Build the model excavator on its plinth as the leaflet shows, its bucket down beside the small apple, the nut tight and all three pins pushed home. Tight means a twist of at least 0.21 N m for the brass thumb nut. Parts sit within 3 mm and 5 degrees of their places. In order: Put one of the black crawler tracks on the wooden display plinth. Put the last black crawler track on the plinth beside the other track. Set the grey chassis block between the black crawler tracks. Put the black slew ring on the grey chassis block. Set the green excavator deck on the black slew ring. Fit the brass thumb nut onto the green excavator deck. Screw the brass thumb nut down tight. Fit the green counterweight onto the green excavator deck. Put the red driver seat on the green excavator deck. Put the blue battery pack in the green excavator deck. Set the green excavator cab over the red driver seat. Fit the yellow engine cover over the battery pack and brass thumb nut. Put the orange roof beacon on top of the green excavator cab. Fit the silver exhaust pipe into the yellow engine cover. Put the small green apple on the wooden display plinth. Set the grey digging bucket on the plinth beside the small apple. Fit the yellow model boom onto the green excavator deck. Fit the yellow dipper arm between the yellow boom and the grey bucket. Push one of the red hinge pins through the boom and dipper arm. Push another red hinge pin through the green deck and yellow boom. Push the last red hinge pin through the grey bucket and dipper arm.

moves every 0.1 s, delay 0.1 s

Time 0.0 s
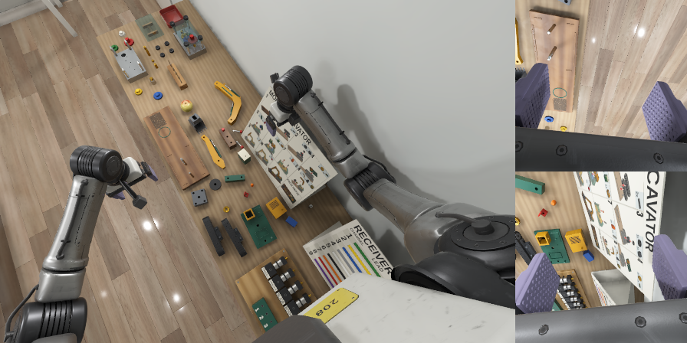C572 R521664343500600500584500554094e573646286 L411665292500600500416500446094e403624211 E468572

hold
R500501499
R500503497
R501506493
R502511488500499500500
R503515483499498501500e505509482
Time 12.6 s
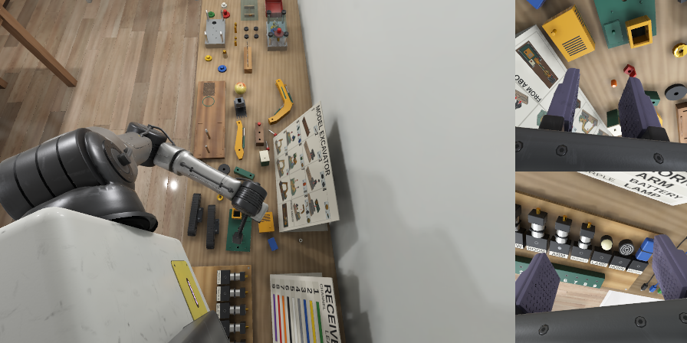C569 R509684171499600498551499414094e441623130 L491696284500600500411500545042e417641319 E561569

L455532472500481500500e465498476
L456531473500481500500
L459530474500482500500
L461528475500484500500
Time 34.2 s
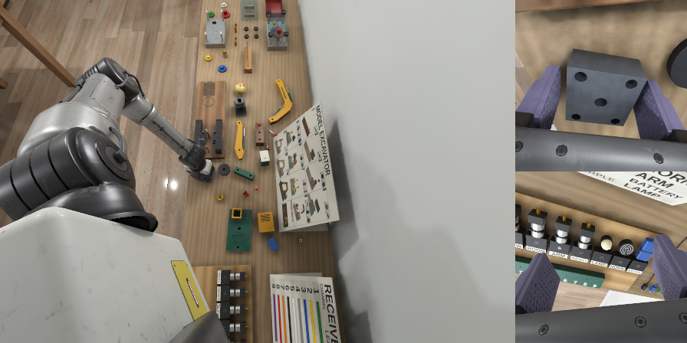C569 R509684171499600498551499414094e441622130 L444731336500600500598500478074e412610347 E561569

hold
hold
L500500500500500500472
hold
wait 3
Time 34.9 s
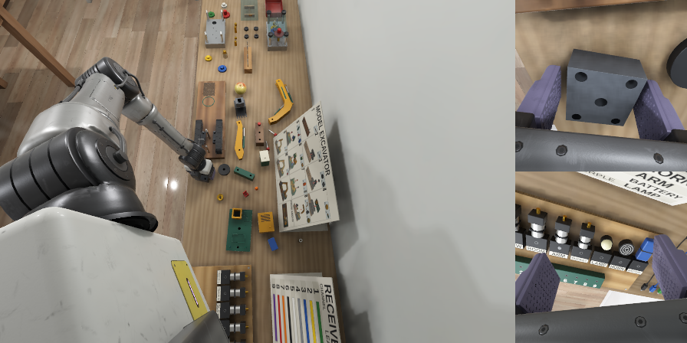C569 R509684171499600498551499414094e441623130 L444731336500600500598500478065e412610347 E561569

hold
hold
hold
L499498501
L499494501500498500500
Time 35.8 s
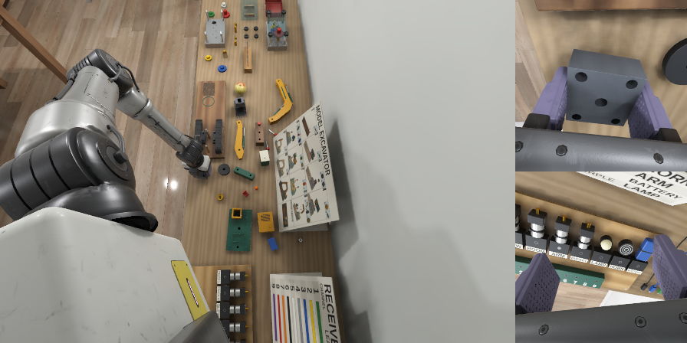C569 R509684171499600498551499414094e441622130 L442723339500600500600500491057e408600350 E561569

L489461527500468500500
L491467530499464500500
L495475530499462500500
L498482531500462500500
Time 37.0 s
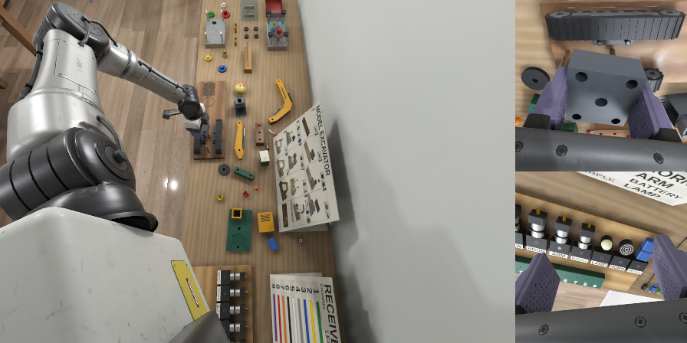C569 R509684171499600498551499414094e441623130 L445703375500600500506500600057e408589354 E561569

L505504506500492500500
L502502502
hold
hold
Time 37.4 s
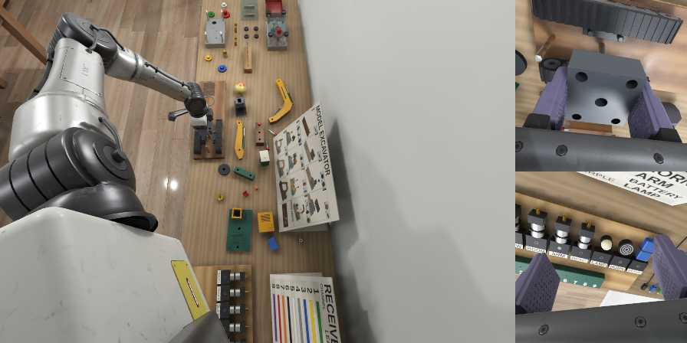C569 R509684171499600498551499414094e441623130 L447705378500600500496500600057e409591354 E561569

hold
L500501500
L500503501
L500505500
L500506500
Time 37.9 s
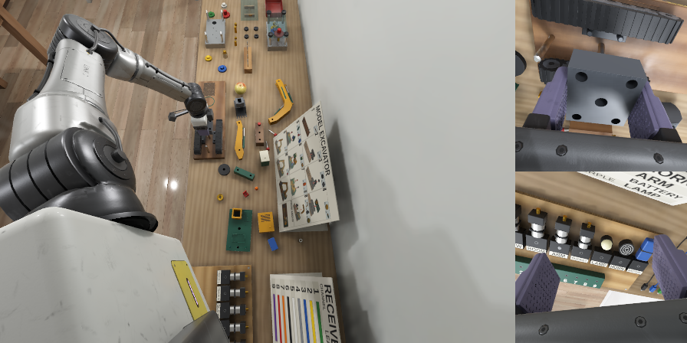C569 R509684171499600498551499414094e441623130 L447706378500600500496500600057e409592354 E561569

L500506500
L500505500
L500505500
L499505500
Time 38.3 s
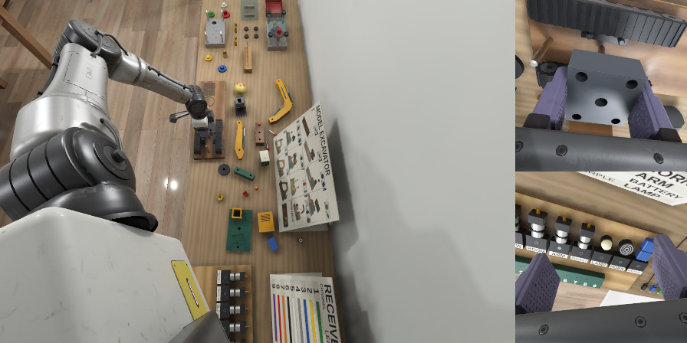C569 R509684171499600498551499414094e441623130 L447708378500600500496500600057e410594353 E561569

L500506500
L500506500
L500505500
L499505501
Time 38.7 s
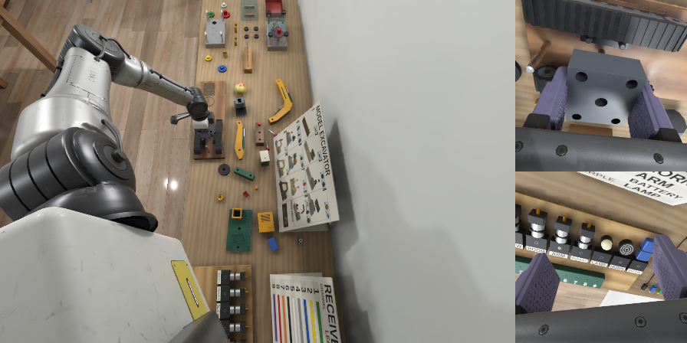C569 R509684171499600498551499414094e441623130 L447711378500600500496500600057e411596353 E561569

L500505500
L500506500
L500506500
L500505500
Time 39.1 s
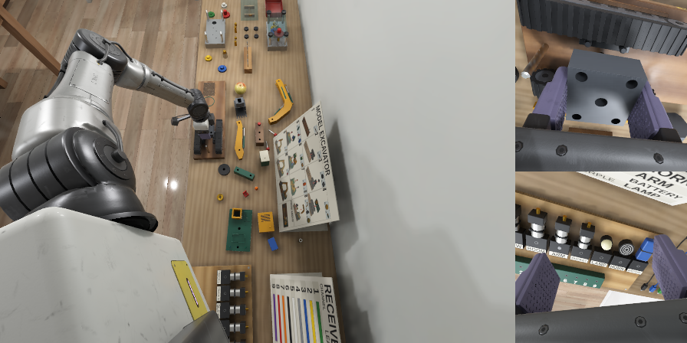C569 R509684171499600498551499414094e441623130 L447714378500600500496500600057e411599352 E561569

L500505500
L500505500
L500505500
L500505500
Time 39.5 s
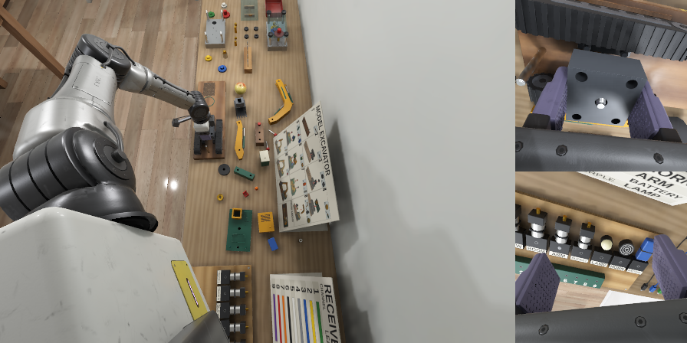C569 R509684171499600498551499414094e441623130 L447716378500600500496500600057e412601352 E561569

L500506500
L500506500
L500505500e504503501
L500505500
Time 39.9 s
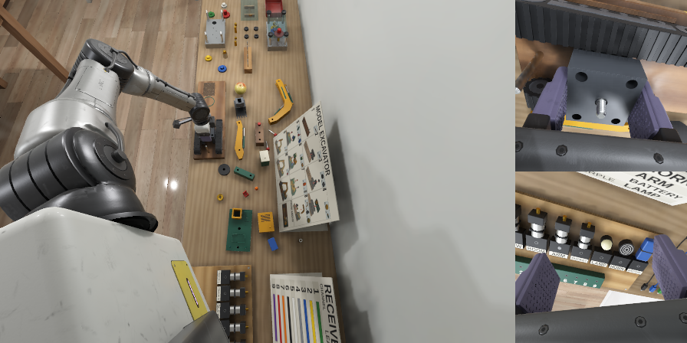C569 R509684171499600498551499414094e441623130 L447718378500600500496500600057e413603351 E561569

L500505500
L499506500
L500506500
L500506500
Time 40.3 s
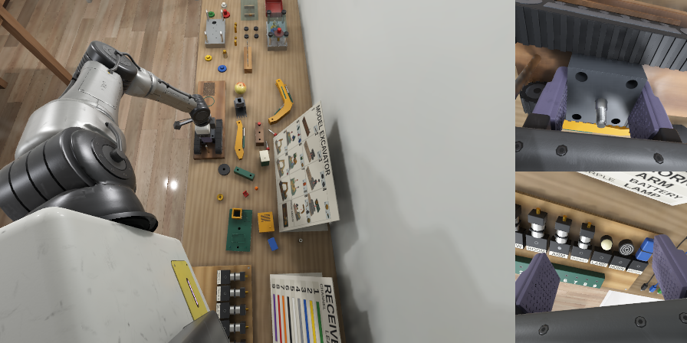C569 R509684171499600498551499414094e441622130 L447721378500600500496500600057e414605351 E561569

L500505500
L500505500
L500504500
hold
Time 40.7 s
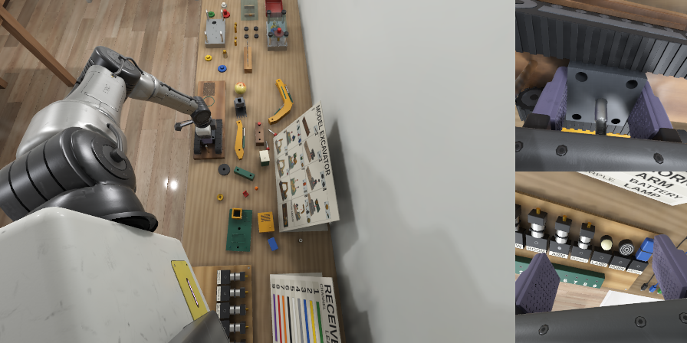C569 R509684171499600498551499414094e441622130 L447722378500600500496500600057e415606350 E561569

hold
L500500500
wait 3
L500500500500500500511
hold
hold
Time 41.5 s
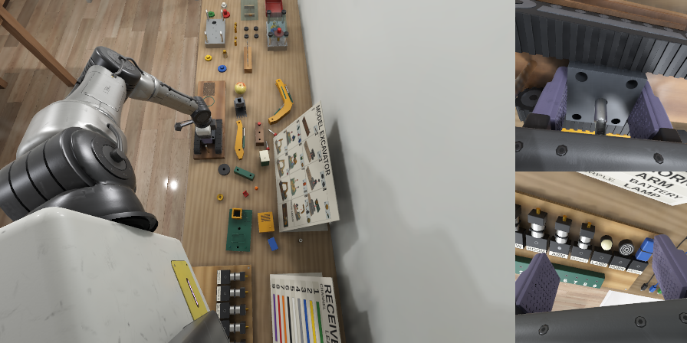C569 R509684171499600498551499414094e441622130 L447722378500600500496500600059e415606350 E561569

hold
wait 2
L500499500
L500496500
L502491500
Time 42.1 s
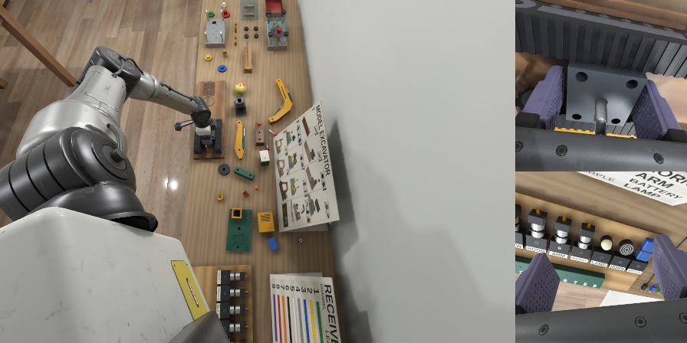C569 R509684171499600498551499414094e441622130 L447722378500600500496500600068e415606350 E561569

L507483500500502500500
L516477499500505500500
L528475497500509500500
L538480490500515500500
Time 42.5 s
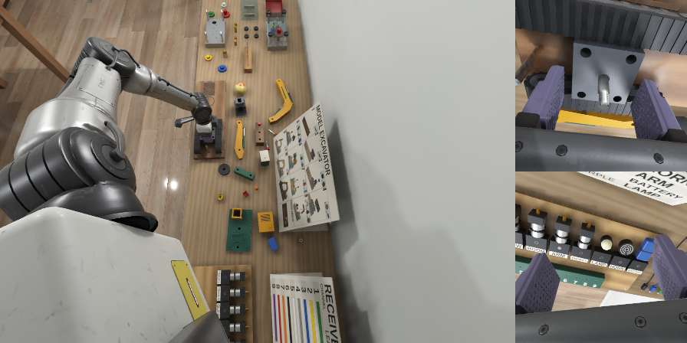C569 R509684171499600498551499414094e441622130 L452714378500600500501500600068e414600353 E561569

L543489480500522500500
L539499469500527500500
L526509460500529500500
L509516455500528500500
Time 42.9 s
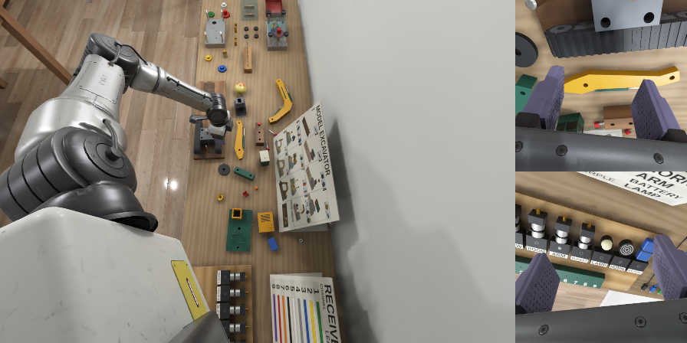C569 R509684171499600498551499414094e441622130 L470711365500600500541500591068e418603353 E561569

L492522455500524500500
L483525460499519500500
L482524470499513500500
L486520479500508500500
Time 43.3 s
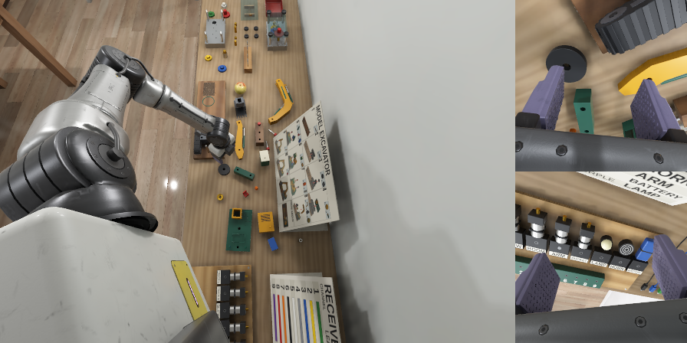C569 R509684171499600498551499414094e441622130 L465720349500600500564500577068e417609350 E561569

L491514488500504499500
L494508495
L497503499500500500500
hold
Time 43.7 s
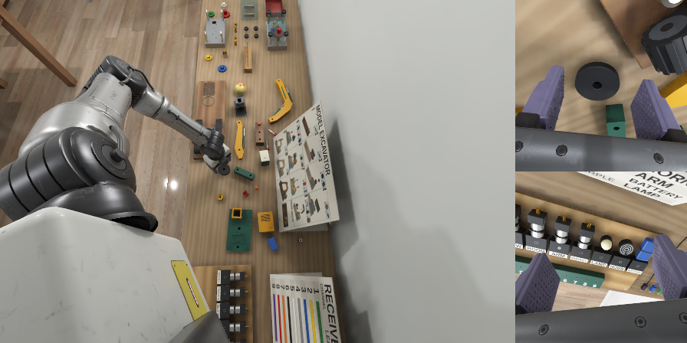C569 R509684171499600498551499414094e441622130 L462726345500600500568500573068e417611348 E561569

hold
L503504498
L505508496
L507513494
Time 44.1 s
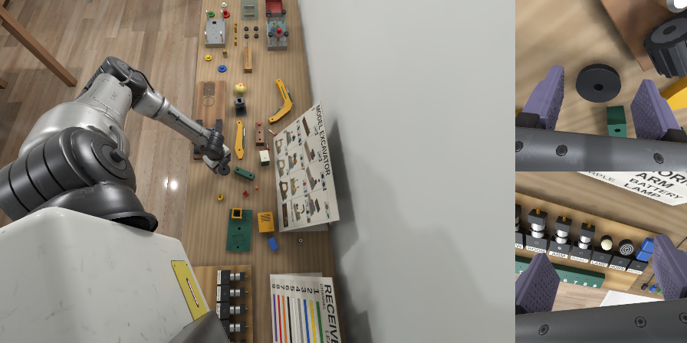C569 R509684171499600498551499414094e441622130 L463727344500600500568500573068e418613347 E561569

L507516494
L505513495
L503509497
L501504499
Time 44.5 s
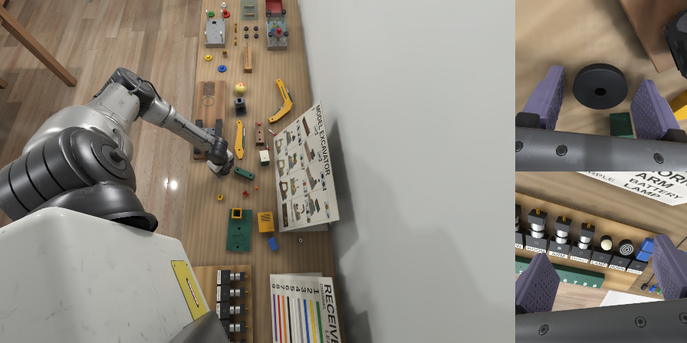C569 R509684171499600498551499414094e441622130 L465733342500600500568500573068e420618345 E561569

hold
hold
hold
L500500500500500500472
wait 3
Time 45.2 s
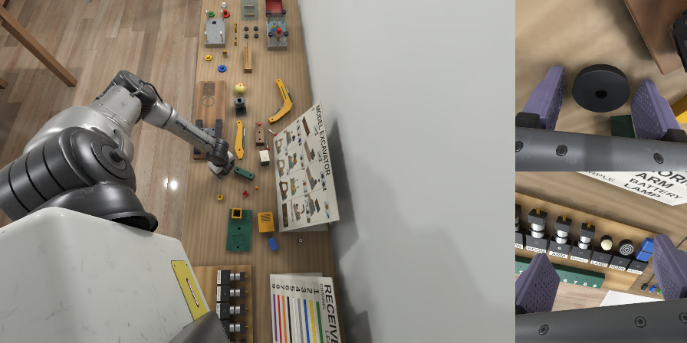C569 R509684171499600498551499414094e441622130 L465733342500600500568500573068e421618345 E561569

hold
hold
hold
hold
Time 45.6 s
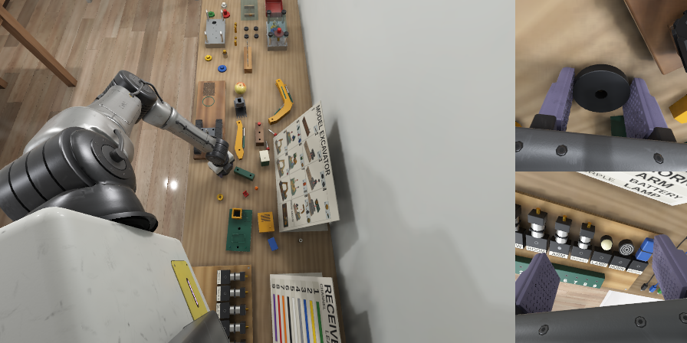C569 R509684171499600498551499414094e441622130 L465733341500600500568500573050e421618345 E561569

L500498500
L500493501
L498483504
L496472508
